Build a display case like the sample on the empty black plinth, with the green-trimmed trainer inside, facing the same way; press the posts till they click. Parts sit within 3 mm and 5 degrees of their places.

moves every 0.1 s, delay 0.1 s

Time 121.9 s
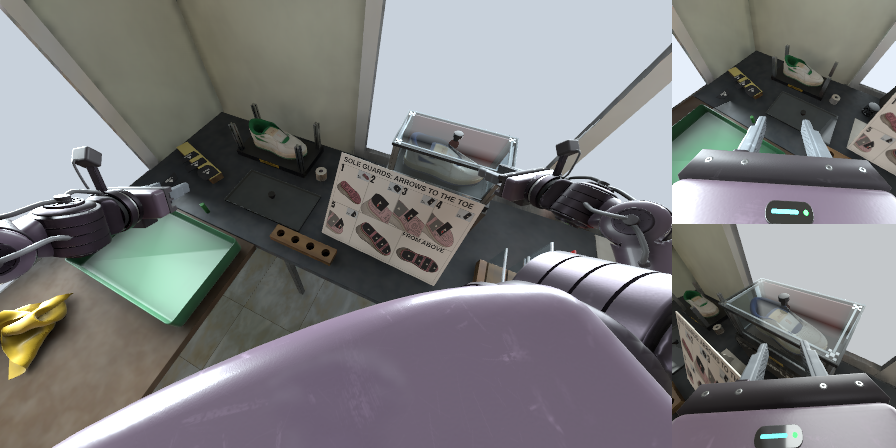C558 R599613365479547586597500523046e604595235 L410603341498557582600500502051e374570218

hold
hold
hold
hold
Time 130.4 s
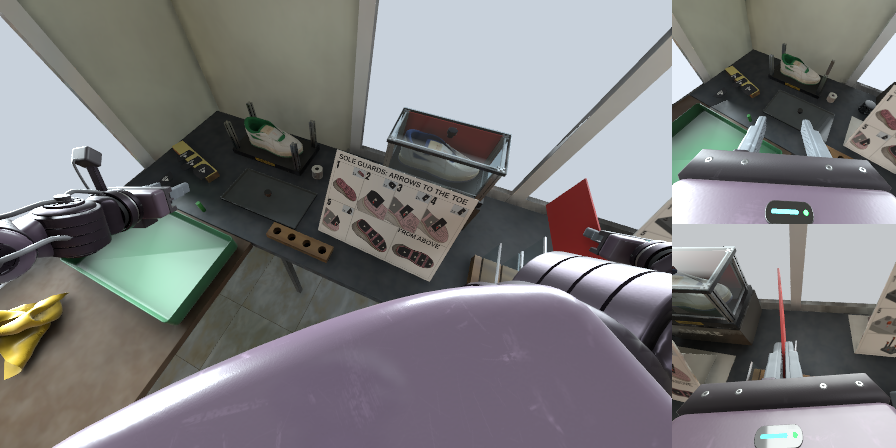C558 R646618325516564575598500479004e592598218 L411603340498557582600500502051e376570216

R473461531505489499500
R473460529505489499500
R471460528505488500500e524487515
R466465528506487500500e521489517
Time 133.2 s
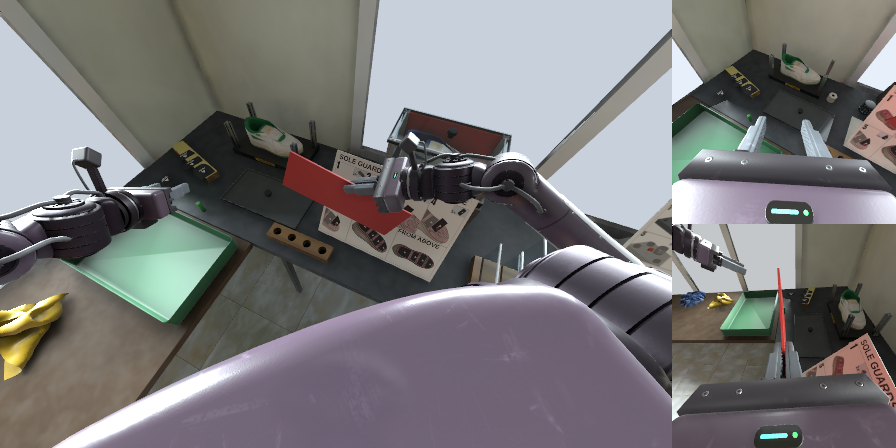C558 R505606341414543527530500596004e618588271 L411603340498557582600500502051e376570215

R465514482500492498500
R475510486500494499500
R484506490500496499500
R491503494
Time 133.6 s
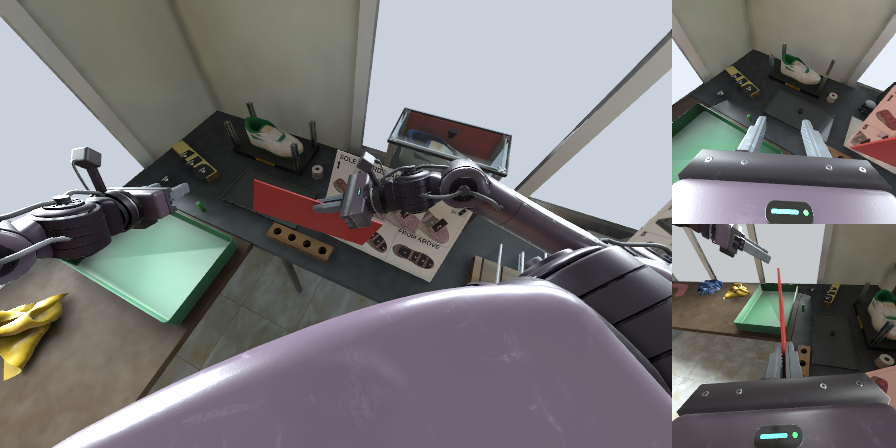C558 R489612333413546516517500598004e614589284 L411604340498557582600500502051e376570215

R496501497500499500500
R499500498
hold
hold
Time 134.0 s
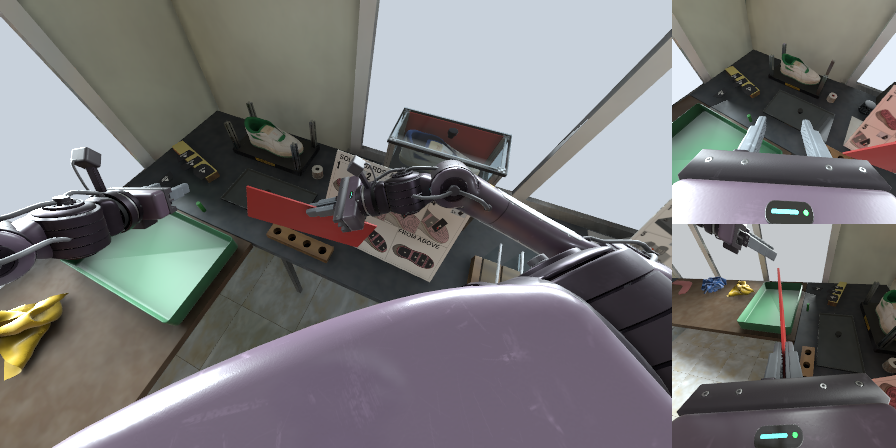C558 R486614332413547513515500599004e612591286 L411603340498557582600500502051e376570215

hold
B504499502
B511498505
B519497510
B526496513
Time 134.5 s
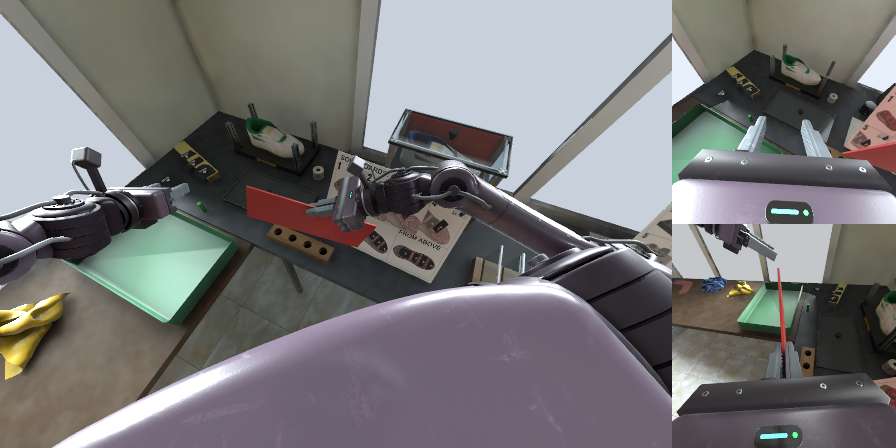C558 R486613332413547514515500599004e611592287 L411603340498557582600500502051e376570217

B532494516
B538493519
B543493522
B547493525
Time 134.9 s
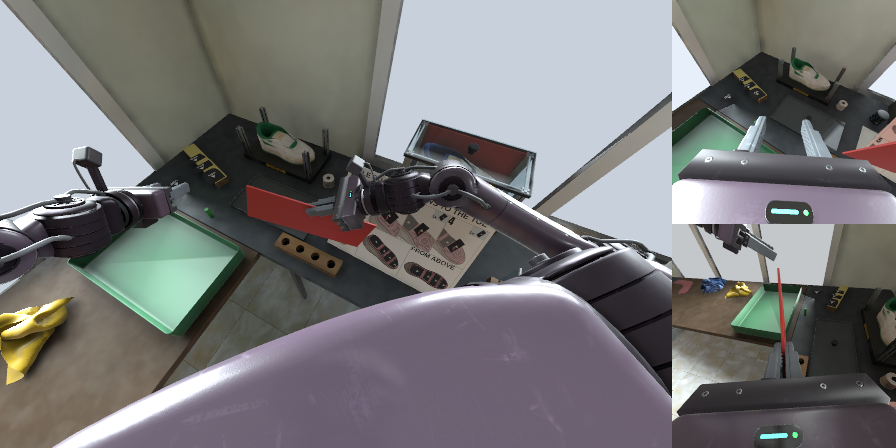C558 R486614333413547513515500599004e611592286 L411604340499557582600500502051e376570216

B549492526
B551491526
B551492526
B550492526
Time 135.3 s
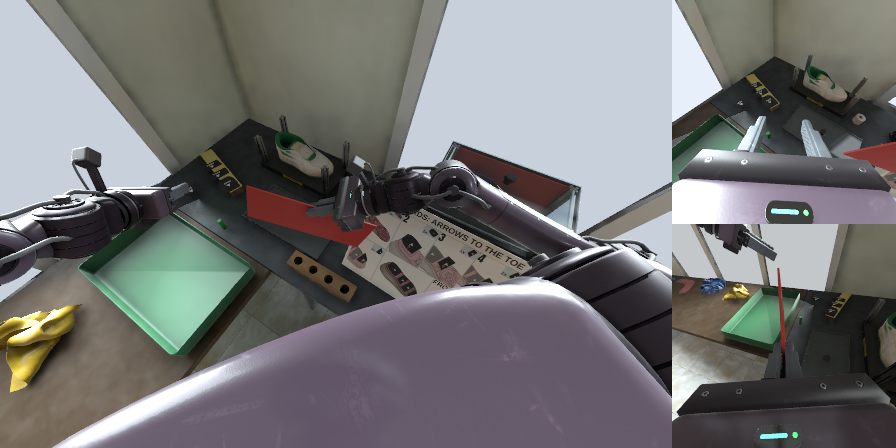C558 R486614332413547513515500599004e611592286 L411603340498557582600500502051e376570216

B549492525
B546492524
B541493522
B536494519
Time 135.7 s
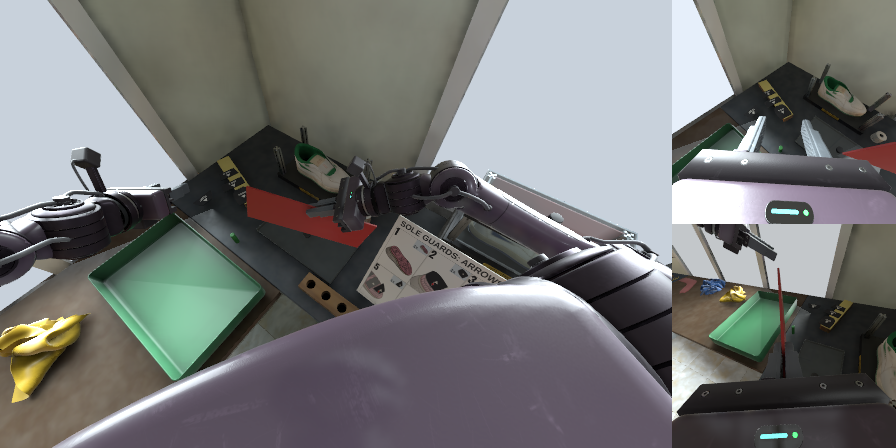C558 R486614332413547513515500599004e612591285 L411604339499557582600500502051e376570214

B531495516
B524496512
B517497508
B509498505
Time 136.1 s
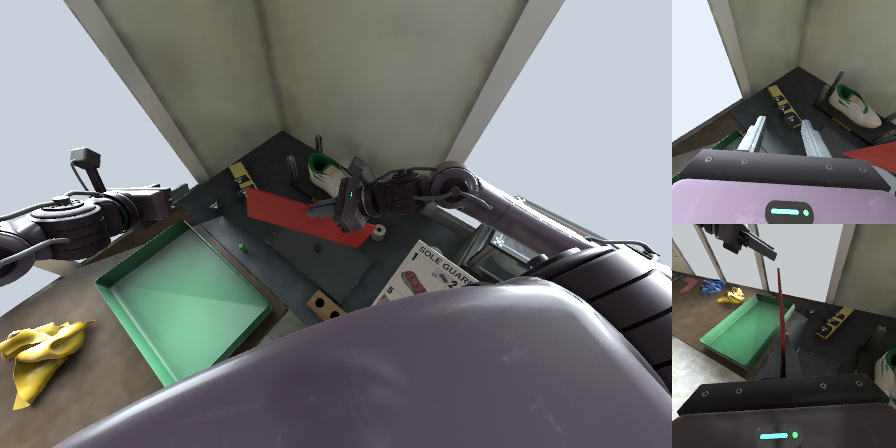C558 R486614331413547513515500599004e612591284 L411604339499557582600500502051e377569214

hold
hold
hold
hold
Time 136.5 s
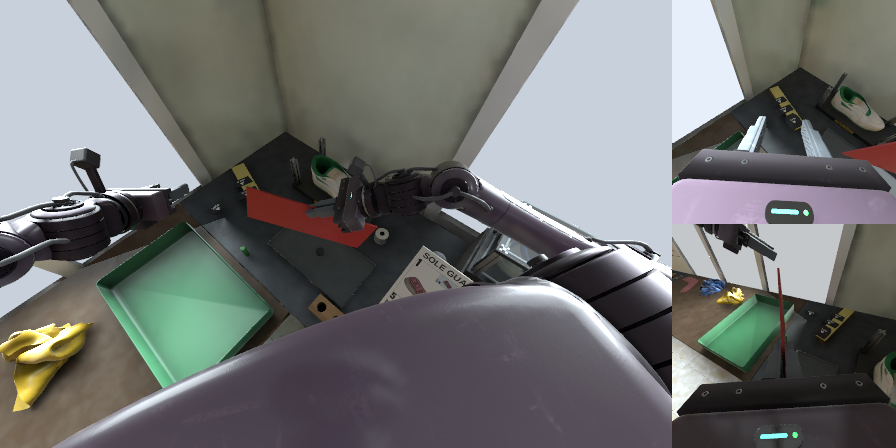C558 R486613331413547513515500599004e612591285 L411603339499557582600500502051e376569214

hold
hold
hold
hold
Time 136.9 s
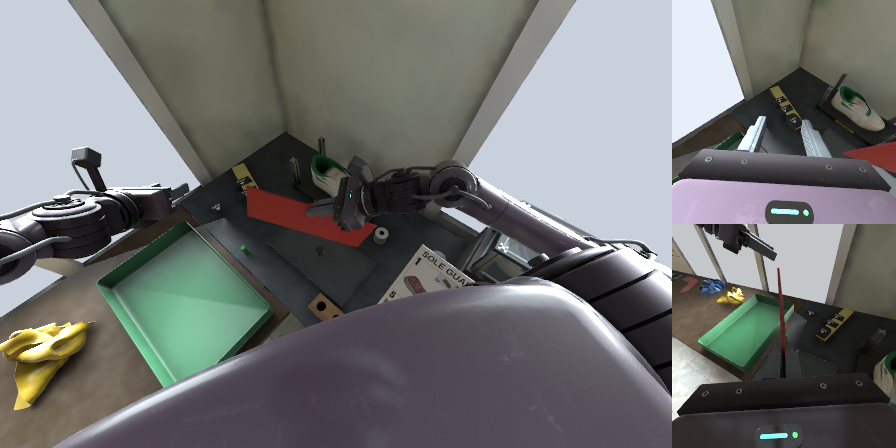C558 R486614332413547513515500599004e612592286 L411604340499557582600500502051e376570215

hold
R505499512500503499500
R508500528499505498500
R511501541499507496500
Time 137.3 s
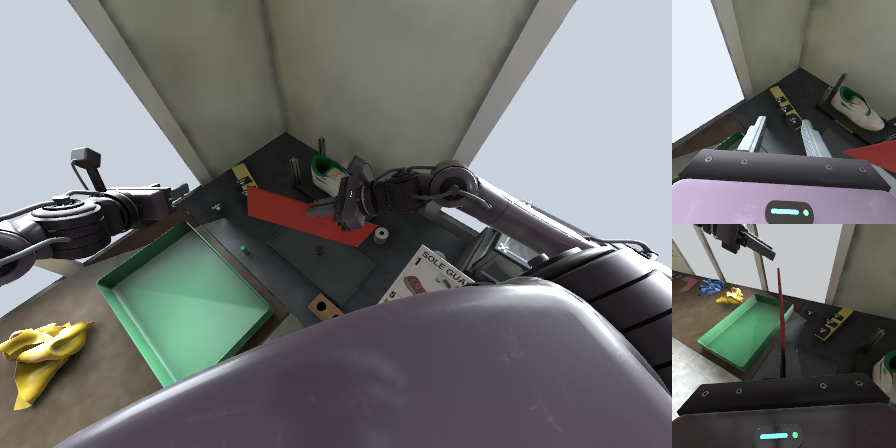C558 R487614334413548515517500599004e611591287 L411603340498557582600500502051e376570215

R513500550499510495500
R515500553498511495500
R516500552498511495500
R516500552499510495500
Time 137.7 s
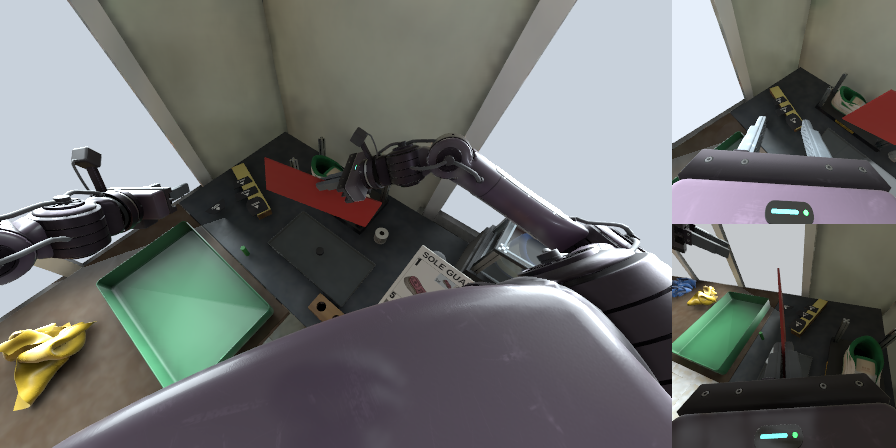C558 R492614355420554525530501595004e607591294 L411604340499557582600500502051e376570215

R516500553499510495500
R515501553498511495500e478502524
R515503553498511495500e476501525
R515506552498511495500e476498525
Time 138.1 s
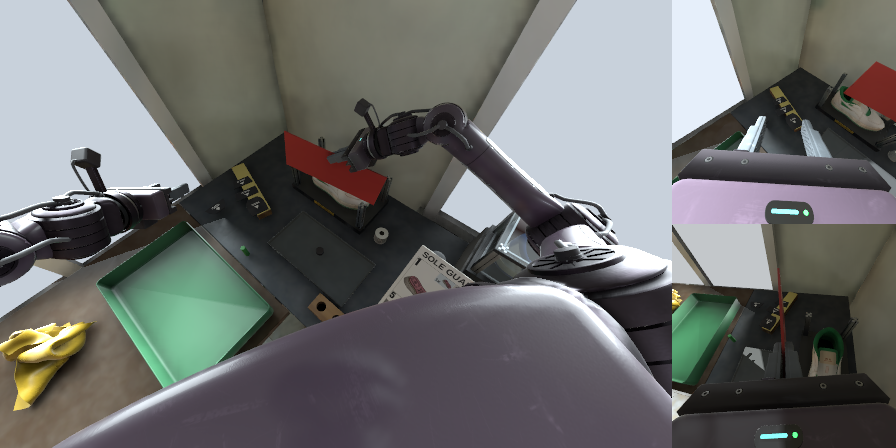C558 R498615379429561535544500590004e600591304 L411603339498557582600500502051e376570215

R516508551497511495500e475496524
R515508548497510496500
R513507542498509496500
R510505531499507497500
